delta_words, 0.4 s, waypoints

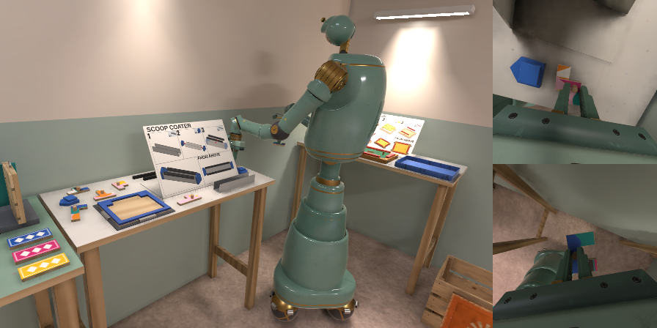R 239 419 1749, -26 96 5, 16 -1 99, 11. L -45 483 1469, -11 99 -13, -77 0 64, 19. Base. Camera 516, 2 32 95, 100 -8 0

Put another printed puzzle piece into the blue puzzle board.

R right 0 close 11 L left 1 down 12 away 1 tipaway 0 B500500500
